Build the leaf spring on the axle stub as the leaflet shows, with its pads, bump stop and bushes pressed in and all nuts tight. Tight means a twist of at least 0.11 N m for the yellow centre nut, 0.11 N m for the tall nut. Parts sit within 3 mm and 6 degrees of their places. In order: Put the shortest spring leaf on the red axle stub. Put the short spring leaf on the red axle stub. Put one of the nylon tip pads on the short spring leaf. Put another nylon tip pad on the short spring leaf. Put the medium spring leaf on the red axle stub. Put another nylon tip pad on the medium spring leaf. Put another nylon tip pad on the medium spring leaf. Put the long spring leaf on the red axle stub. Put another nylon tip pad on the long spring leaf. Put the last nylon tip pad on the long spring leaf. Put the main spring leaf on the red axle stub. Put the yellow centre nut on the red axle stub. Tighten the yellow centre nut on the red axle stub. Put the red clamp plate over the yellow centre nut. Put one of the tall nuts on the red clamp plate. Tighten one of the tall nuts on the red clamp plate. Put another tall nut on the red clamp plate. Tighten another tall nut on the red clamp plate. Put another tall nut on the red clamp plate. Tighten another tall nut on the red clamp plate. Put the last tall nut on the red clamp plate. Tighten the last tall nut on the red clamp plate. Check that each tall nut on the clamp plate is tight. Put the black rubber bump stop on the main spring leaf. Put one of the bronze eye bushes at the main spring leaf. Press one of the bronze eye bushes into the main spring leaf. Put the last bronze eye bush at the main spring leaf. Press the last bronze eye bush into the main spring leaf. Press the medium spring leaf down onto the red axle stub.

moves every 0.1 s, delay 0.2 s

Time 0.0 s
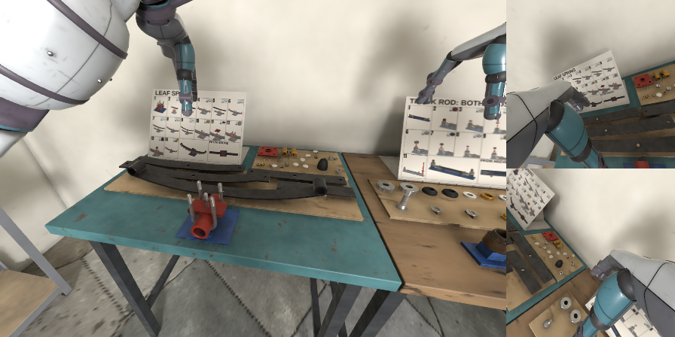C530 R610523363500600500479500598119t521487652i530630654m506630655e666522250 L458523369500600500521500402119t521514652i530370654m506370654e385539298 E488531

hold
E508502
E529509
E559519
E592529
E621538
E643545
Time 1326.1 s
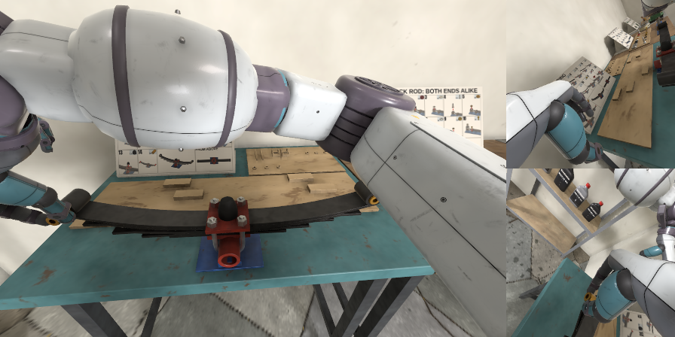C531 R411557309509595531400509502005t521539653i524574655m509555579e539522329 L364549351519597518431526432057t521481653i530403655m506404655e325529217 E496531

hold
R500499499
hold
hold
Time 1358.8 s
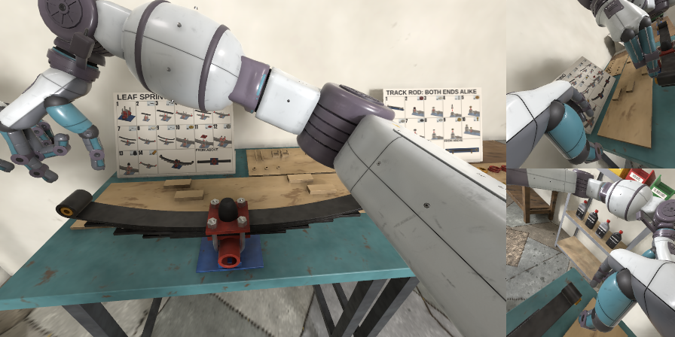C531 R410545329509600499410507456034t521520653i521596655m508555593e532525328 L364550351519597518431526432057t521481653i530403655m506404655e325530217 E496531

R500499495503491498500e497477495 Le500500499
R500496495503490498500e497473494 Le500497500
R501501494503490498500e496476494
R500499495504490498500e496476493 Le500499499
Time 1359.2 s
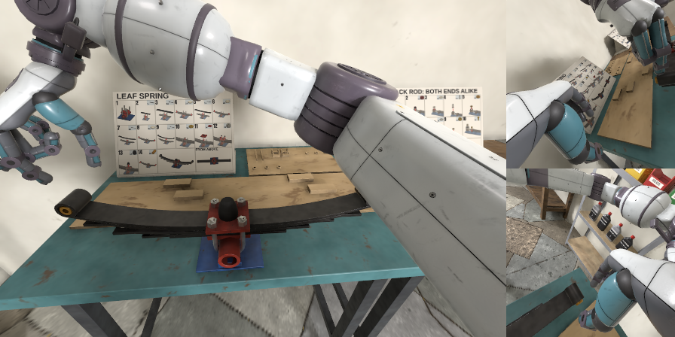C531 R410544327511599506418513445034t521520653i521596655m508555593e530516326 L364549351519596519431526432057t521481653i530403655m506404655e325530217 E496531

R500499496504491498500e495477493
R500498496503491498500e494476492
R500499496503490498500
R500499496504490498500e492485494
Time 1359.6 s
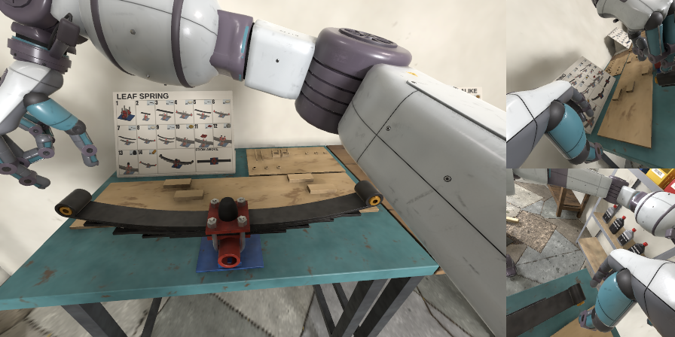C531 R410543325513598513427519434034t521520653i521596655m508555593e528506323 L364549351519596519431526432057t521481653i530403655m506404655e325529217 E496531

R500500495504490498500e493481492
R500498494504491498500
R501499494503491498500
R501498496503490498500e493493496
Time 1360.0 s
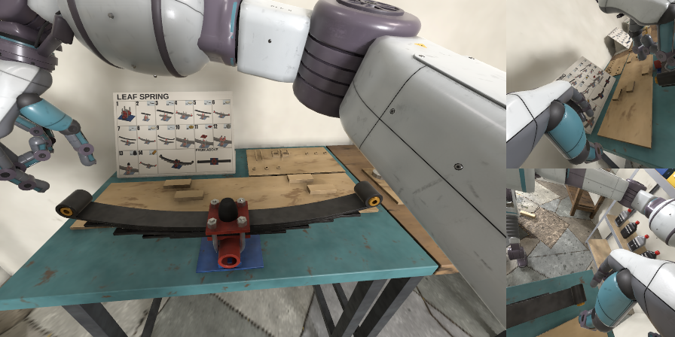C531 R411543323513597521438524426034t521520653i521596655m508555593e525499320 L364549351519596518431526432057t521481653i530403655m506404655e325529217 E496531

R501499496504490497500
R500498495504491498500
R500499495504491498500
R500498495503490498500
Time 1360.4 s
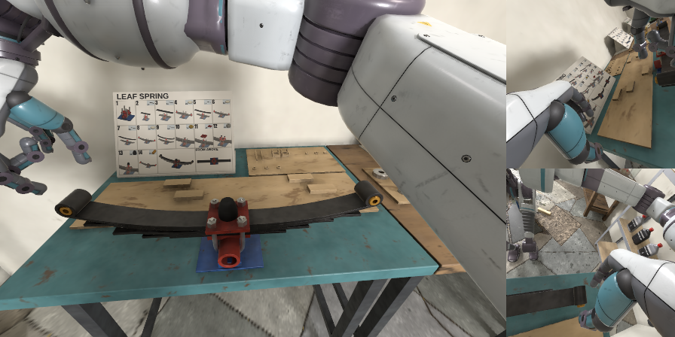C531 R411542322513595528450530419034t521520653i521596655m508555593e522496319 L364549351519597518431526432057t521481653i530403655m506404655e325529217 E496531

R500499495503490498500
R501499495504490497500
R501499496504491497500
R501498495504491498500
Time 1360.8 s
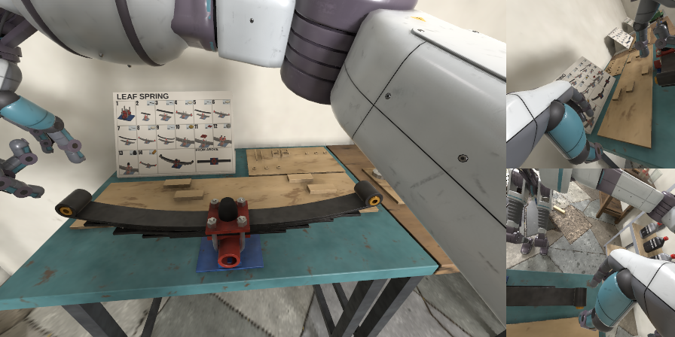C531 R411542320511593534463535414034t521520653i521596655m508555593e520495318 L364549351519597518431526432057t521481653i530403655m506404655e325529217 E496531

R501499495504490498500e496493496
R501499495504490498500
R500499495503490498500
R500501495503490498500
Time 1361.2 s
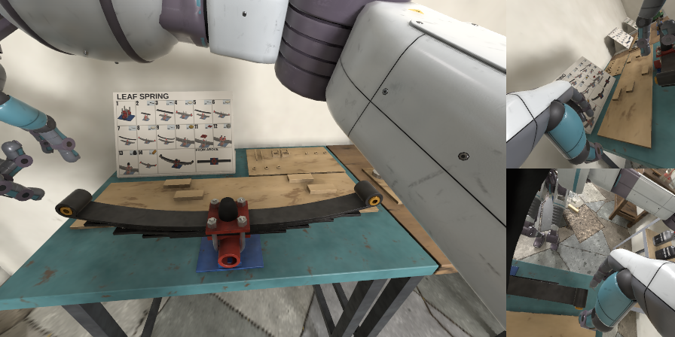C531 R411541318508591541476542412034t521520653i521596655m508555593e518494317 L364549351519597518431526432057t521481653i530403655m506404655e325529217 E496531

R501503496504491498500
R502508497505491498500
R502514498505491499500e501499500
R501517499505491500500
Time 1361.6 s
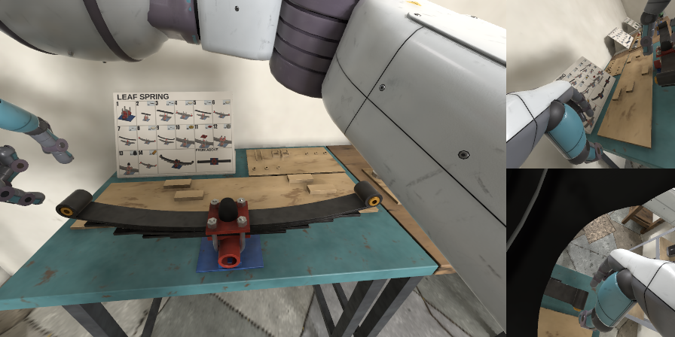C531 R411542316504588547490547412034t521520653i521596655m508555593e516493316 L364550351519597518431526432057t521481653i530403655m506404655e325530217 E496531

R500517499505492500500
R500515501503494500500
R500513504
R501510506
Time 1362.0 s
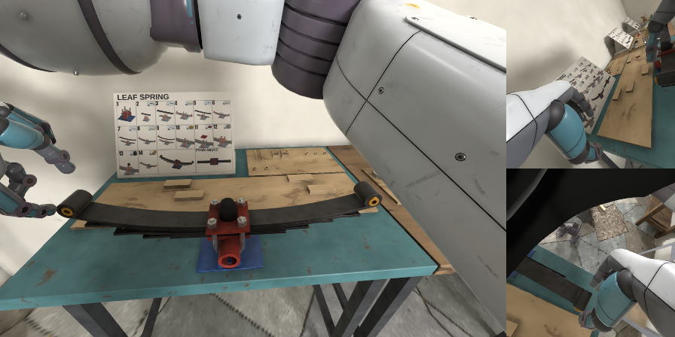C531 R411548316499585553502553415034t521520653i521596655m508555593e517494316 L364550351519596518431526432057t521481653i530403655m506404655e325530217 E496531

R500507505
R499503502
R499501500
R500500500501500500500
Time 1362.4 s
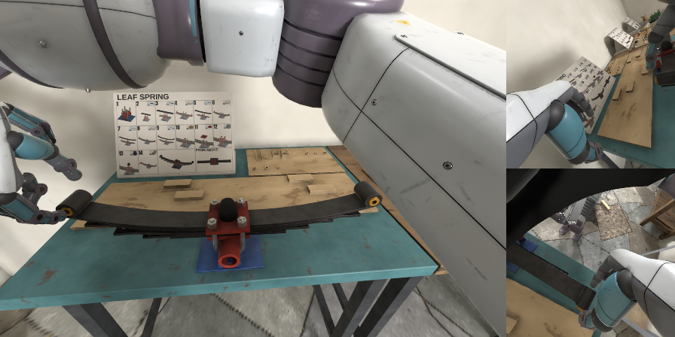C531 R411552318497584554504554416034t521520653i521596655m508555593e517496317 L364550351519597518431526432057t521481653i530403655m506404655e325530217 E496531

hold
R500500500500500500500
R500501501496500500500e500502501
R501503502492500499500
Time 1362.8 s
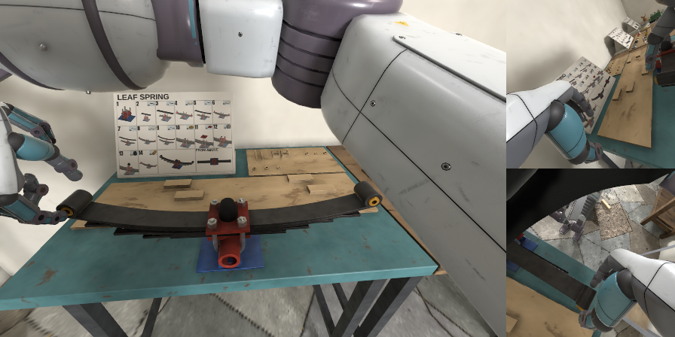C531 R411553318497584555504555416034t521520653i521596655m508555593e517496317 L364550351519596518431526432057t521481653i530403655m506404655e325530217 E496531

R501504505489500499500
R500505505487500500500
R500505506487500500500
R500505505488500499500
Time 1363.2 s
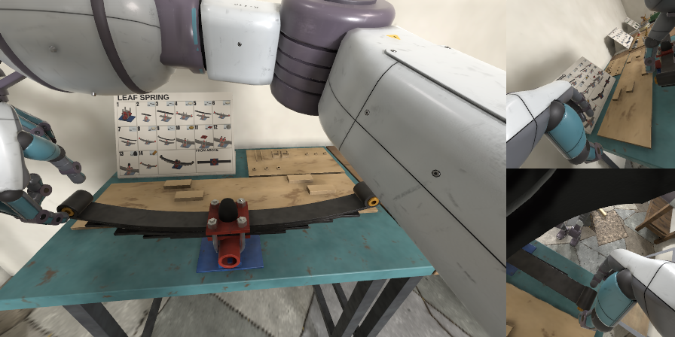C531 R412554319498589546504546411034t521520653i521596655m508555593e516500319 L364550351519596518431526432057t521481653i530403655m506404655e325530218 E496531

R500503504493500499500
R499500503
R499499503500500500500
R499500503e499498499
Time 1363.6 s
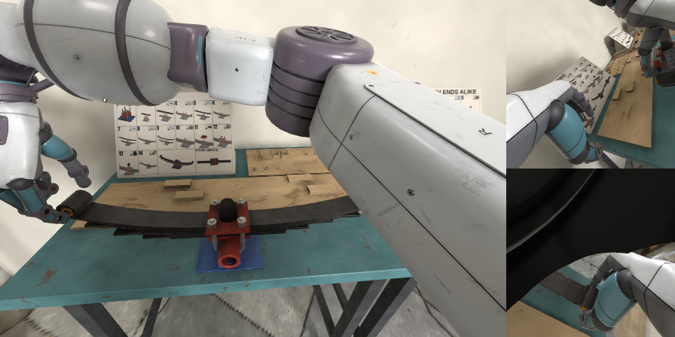C531 R412556320498595531504531405034t521520653i521596655m508555593e515507321 L364550351519597518431526432057t521481653i530403655m506404655e325530217 E496531

R500501503
hold
hold
Ri500500499
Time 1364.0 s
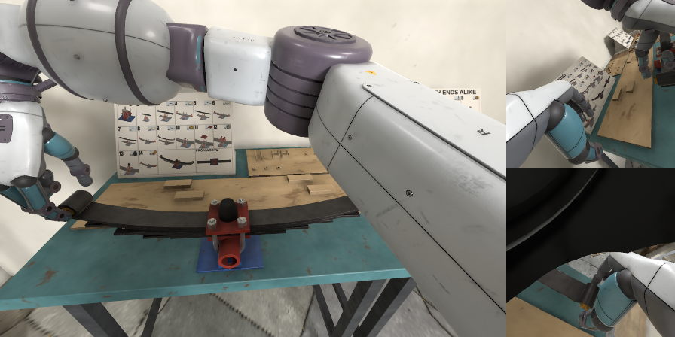C531 R411556322498595531504531405035t521520653i521596655m508555593e515507321 L364550351519597518431526432057t521481653i530403655m506404655e325530218 E496531

hold
R500500501
R500499502
R500499503
R500500503
R500501503i500500501
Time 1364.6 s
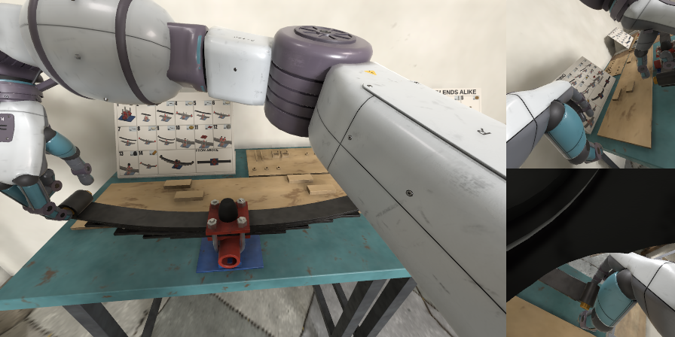C531 R411556322498595531504531405035t521520653i521596654m508555593e515507321 L364550351519597518431526432057t521481653i530403655m506404655e325530217 E496531

R499501502
hold
hold
R500500498
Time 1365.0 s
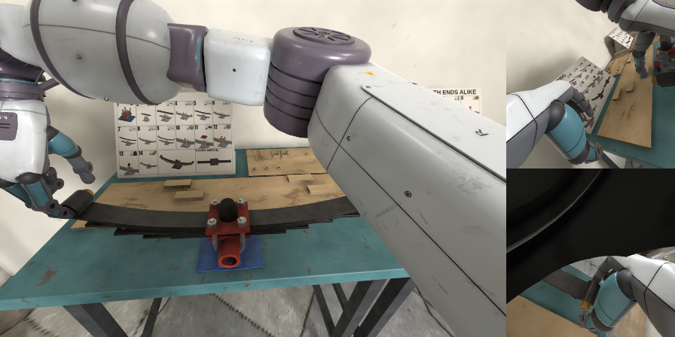C531 R411556323499595531504531405035t521520653i522597655m508554592e515507321 L364550351519597518431526432057t521481653i530403655m506404655e325530218 E496531

R500498495i499498500
R500495492500501500500m500500501e502490497
R500492492499503500500i500499499e502483495
R501485494498505500500e503479494
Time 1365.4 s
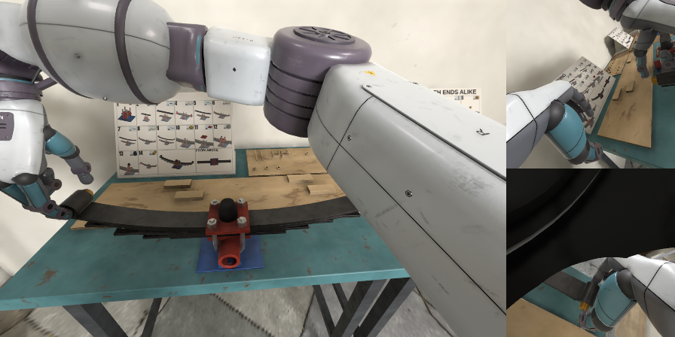C531 R411555322499595531504531405035t521520653i521596655m508554593e515507320 L364550351519597518431526432057t521481653i530403655m506404655e325529217 E496531

R501479496497508500500
R501482498497510500500i500501500
R501489501497510500500e505494499
R500494503498510501500
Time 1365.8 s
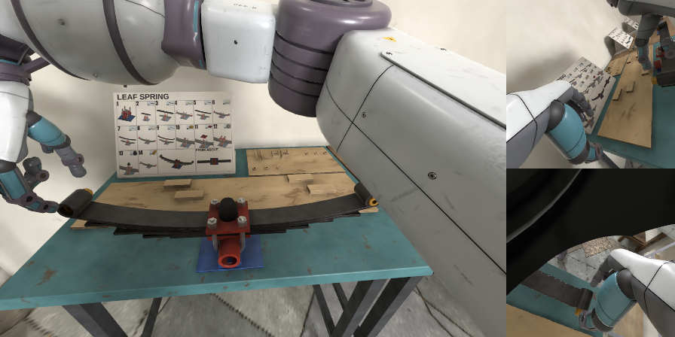C531 R412548319502596528494528404035t521520653i522596654m508554593e516499318 L364549351519596518431526432057t521481653i530403655m506404655e325530218 E496531

R499497503498510501500
R499499502497510501500
R499499502497511501500
R499500503498511501500
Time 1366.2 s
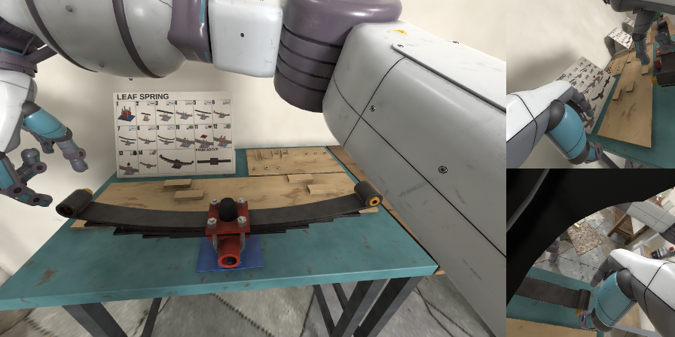C531 R412546320505597525481525405035t521520653i522596654m508554593e518498318 L364549351519597518431526432057t521481653i530403655m506404655e325530217 E496531

R500500503498510501500
R500499503498510501500
R500499503498510501500
R499499502498510501500
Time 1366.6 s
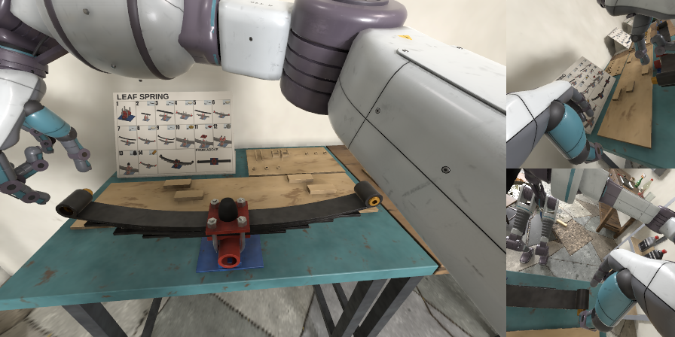C531 R411546321507598520466522408035t521520653i522596654m508554593e520499319 L364550351519596518431526432057t521481653i530403655m506404655e325530217 E496531

R499500502498510501500
R499500502498510501500
R500500503497510501500
R500499503497510501500
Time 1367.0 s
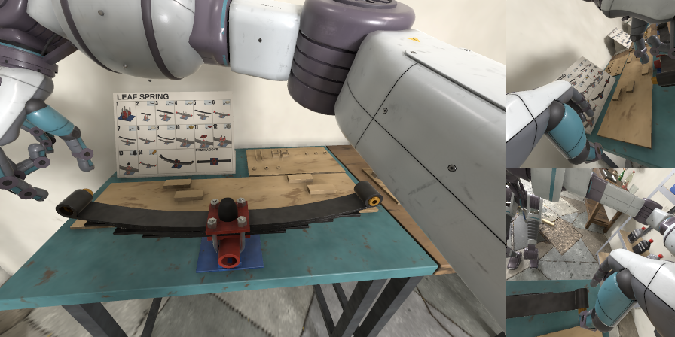C531 R411545321509598516453519414035t521520653i522596654m508554593e523499320 L364549351519596518431526432057t521481653i530403655m506404655e325530217 E496531

R500499503498510501500
R499500503498510501500
R499500503498511501500
R499500503498511501500
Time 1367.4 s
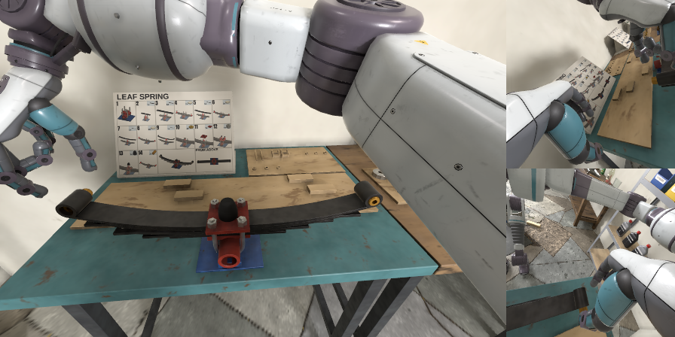C531 R411545322510599512440515421035t521520653i522596654m508554593e526500321 L364550351519596518431526432057t521481653i530403655m506404655e325530217 E496531

R500499503498510501500e509496500
R500499503498510501500
R500500503498510501500
R500500503498510501500
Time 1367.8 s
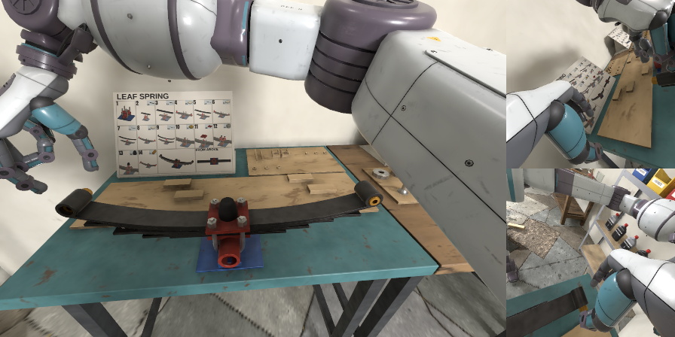C531 R411545323511599507428512431035t521520653i522596654m508554593e529499321 L364549351519597518431526432057t521481653i530403655m506404655e325529217 E496531

R500500503498510502500
R500500503498510503500e512497501
R500501504498510503500
R500501504498511502500
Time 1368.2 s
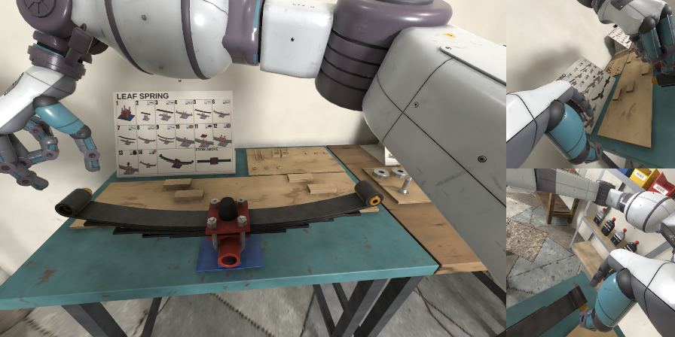C531 R411545324510600502419509442035t521520653i522596654m508554593e533498322 L364549351519596518431526432057t521481653i530403655m506404655e325529217 E496531

R500503504498511502500
R500502503499510502500
R500501504499510503500e512494499
R501500503499510503500
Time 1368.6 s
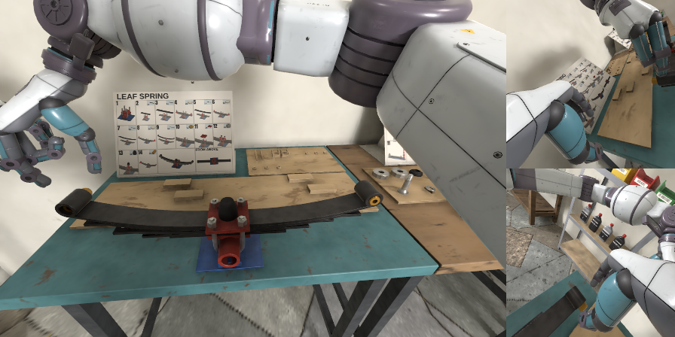C531 R410546326507600498411505456035t521520653i522596654m508554593e538497322 L364549351519596518431526432057t521481653i530403655m506404655e325529217 E496531

R501501503498510502500
R500501503498510502500
R500501504498510502500
R501502504499510503500
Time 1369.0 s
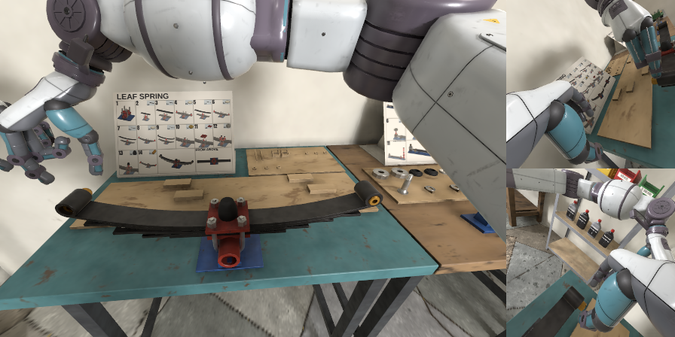C531 R410546327503600495405502469035t521520653i522596654m508554593e542495322 L364549351519596518431526432057t521481653i530403655m506404655e325529217 E496531

R501502503499510503500
R501501504498511502500e510490496
R501501503498510502500
R500503503499509502500
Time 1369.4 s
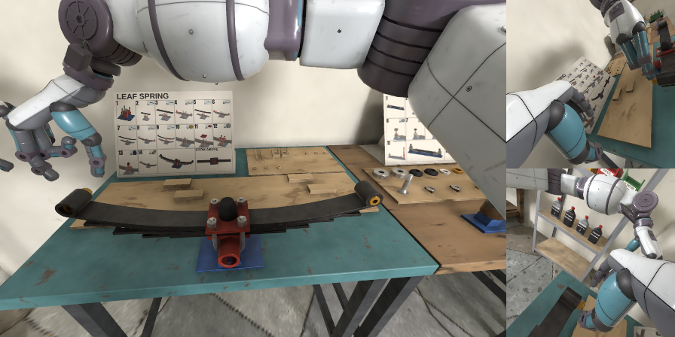C531 R410546328499600493401498484035t521520653i522596654m508554593e547494321 L364549351519596518431526432057t521481653i530403655m506404655e325529217 E496531

R500505502499508502500e508501501
R500509501499506501500
R500512499
R500512498
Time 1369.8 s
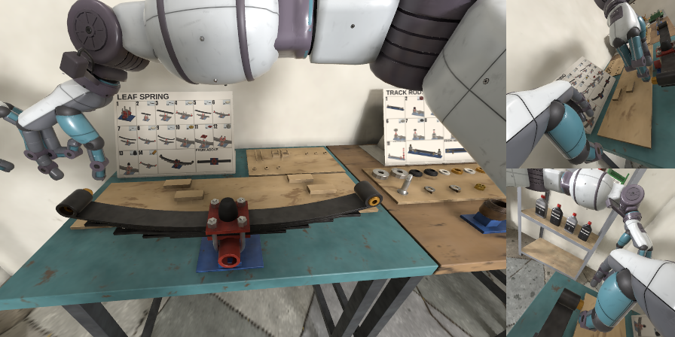C531 R410549330496599491400495497035t521520653i522596654m508554593e550492320 L364550351519596519431526432057t521481653i530403655m506404655e325530218 E496531

R500508499
hold
R501501500
hold
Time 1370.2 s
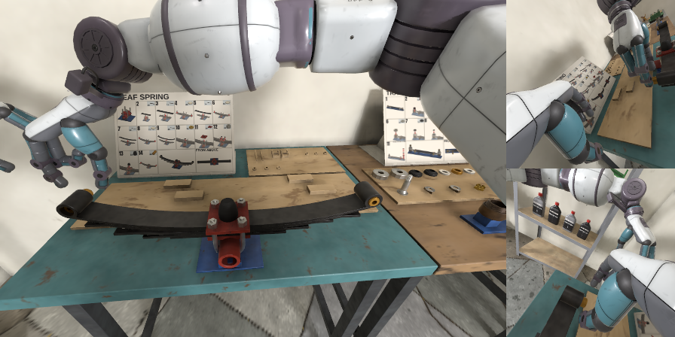C531 R410553329495599491400495498035t521520653i522596654m508554593e551494321 L364550351519597518431526432057t521481653i530403655m506404655e325530217 E496531

hold
R500501500t500502500i500499500
R500503500t500505500i500495500
R500505500t500508500i501492500
R500505500t500511500i501490500
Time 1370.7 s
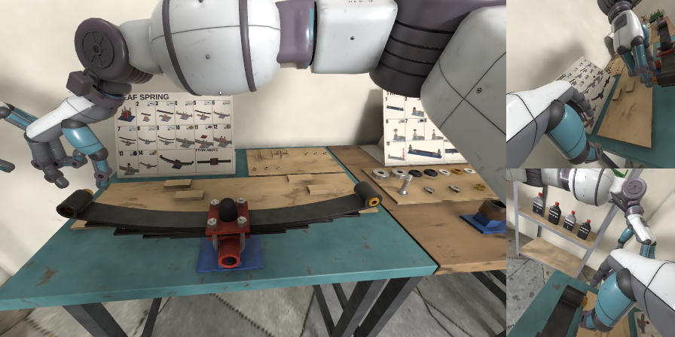C531 R411553329495599491400495498035t521520653i522596654m508554593e551494321 L364550351519597518431526432057t521481653i530403655m506404655e325530217 E496531

R500506500t500502500i500498500
R500506500t501511498i501489498m500500497
R500506500t500499500i500499500m500501500
R500506500t500503500i500498501m500500501
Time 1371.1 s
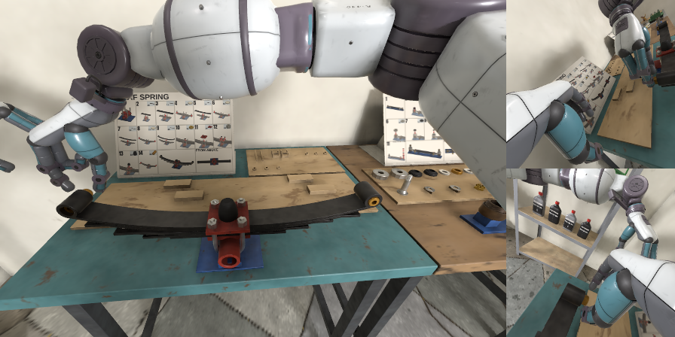C531 R411555329495599491400495498021t521529653i523587654m508554593e551495322 L364550351519597518431526432057t521481653i530403655m506404655e325530217 E496531

R500506499t500503500i500498500m500500501
R500504499t501516496i502484496m500500496e500498499
Rt500499500i500499500m500501500
Rt500504499i501496499m500500499
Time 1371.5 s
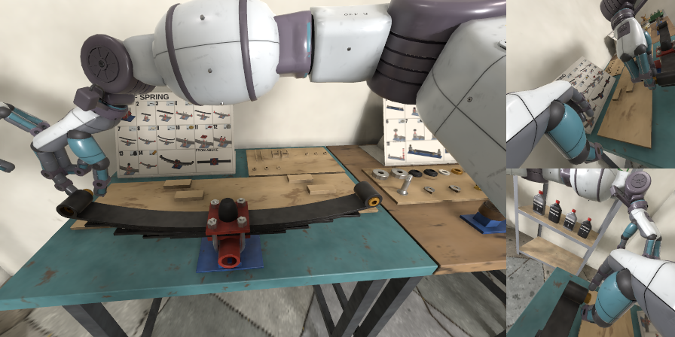C531 R411558329495599491400495498016t522532653i523584655m508554593e551496322 L364550351519597518431526432057t521481653i530403655m506404655e325530217 E496531

Rt499494502i498507502m499500502
hold
Rm500500502
Rm500500501
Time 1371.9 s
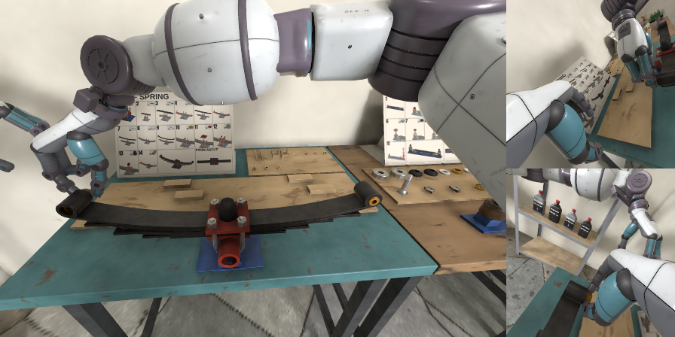C531 R411558329495599491400495498009t522537652i524579653m509555591e551495322 L364549351519597518431526432057t521481653i530403655m506404655e325530217 E496531

hold
R500500499
hold
R501500499
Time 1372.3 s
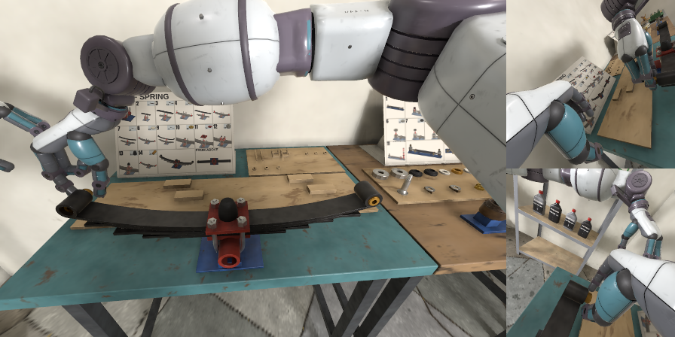C531 R411558329495599491400495498016t521532653i523584655m508555593e551495322 L364550351519597518431526432057t521481653i530403655m506404655e325530217 E496531

hold
R500500500
hold
Rt500505500i500497500
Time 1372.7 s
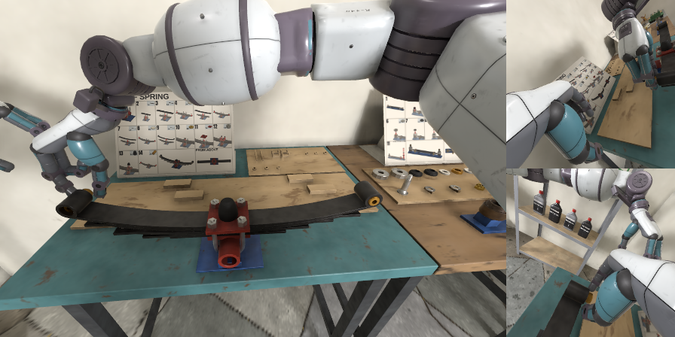C531 R411558329495599491400495498016t521532653i523584655m508555593e551495322 L364550351519597518431526432057t521481653i530403655m506404655e325530217 E496531

Rt500506500i500495500
Rt500506500
Rt500506500i500495500
Rt500505500i500494500
Rt501501500
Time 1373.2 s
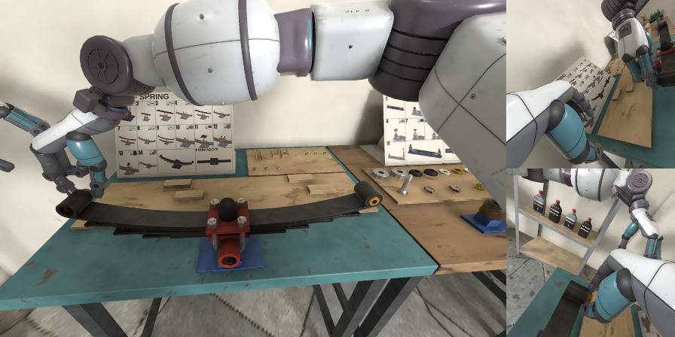C531 R411558329495599491400495498009t521537654i524581655m509554593e551495322 L364550351519597518431526432057t521481653i530403655m506404655e325530217 E496531

Ri500492499
Ri500491499
Rt500507498i500494498
Rt500509498i500494498m500500497
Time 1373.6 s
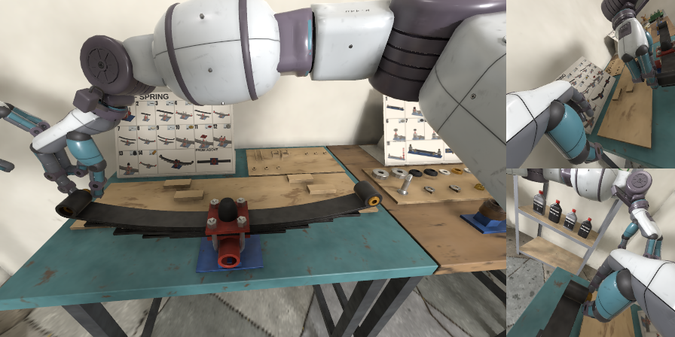C531 R411558329495599491400495498008t521537654i524578656m509554593e551495322 L364550351519597518431526432057t521481653i530403655m506404655e325530217 E496531

Ri500494498m500499496
Rm500499496
Rm500500496
hold
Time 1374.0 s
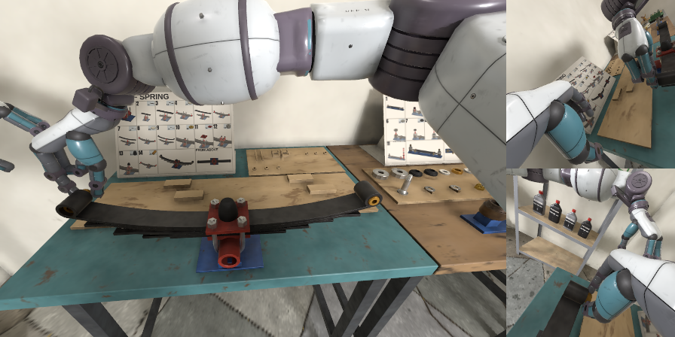C531 R411558329495599491400495498009t521537654i524577656m509556592e551495322 L364550351519597518431526432057t521481653i530403655m506404655e325530217 E496531

Rm500499496
R500501501
R500501502
R500501503
hold
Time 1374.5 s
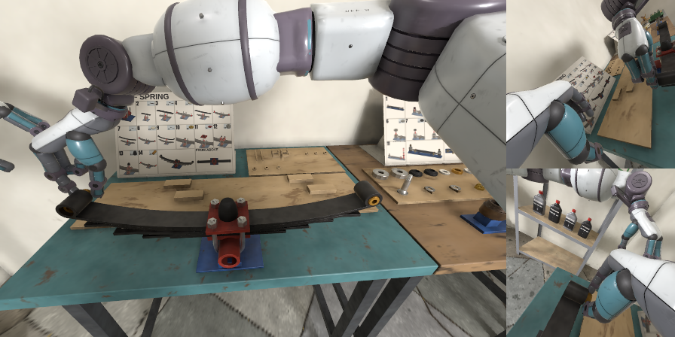C531 R411558329495599491400495498010t521536654i524577656m509557589e551495322 L364550351519597518431526432057t521481653i530403655m506404655e325530217 E496531

R500501502m500499498
hold
hold
R500501502
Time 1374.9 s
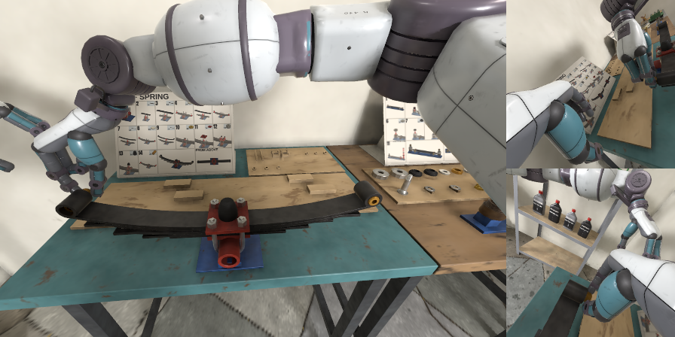C531 R411558329495599491400495498005t521539654i524575655m509555587e551496322 L364549351519597518431526432057t521481653i530403655m506404655e325530217 E496531

R499501503
R499501504
R500501505
R500500505
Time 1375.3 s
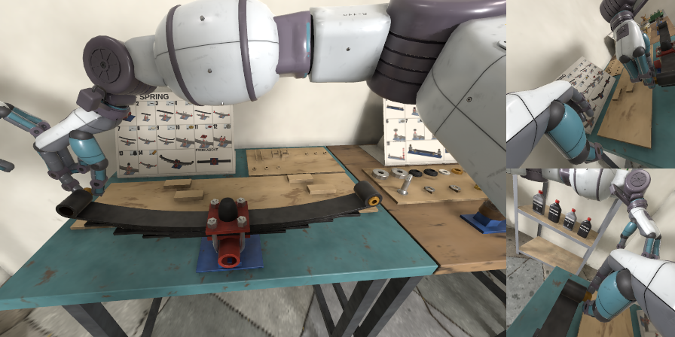C531 R410558330495599491400495498005t521539654i524575655m509555586e551496322 L364549351519597518431526432057t521481653i530403655m506404655e325530218 E496531

R499500505
R499500504
R500501503
hold
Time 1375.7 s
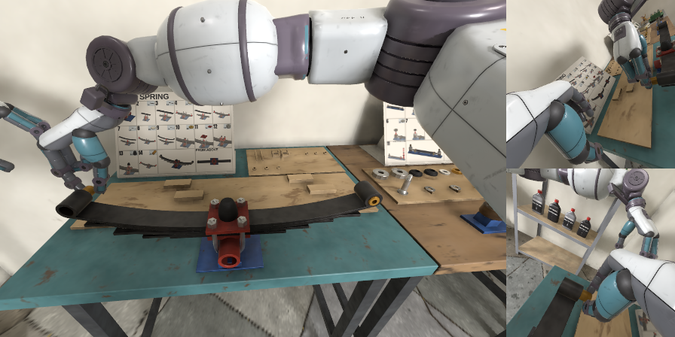C531 R410558332495599491400495498005t521539654i524576655m509555586e550497323 L364550351519597518431526432057t521481653i530403655m506404655e325529217 E496531

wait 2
Rt500503499i500498499
Rt500499500i500499500
Ri500501500
Rt500499500
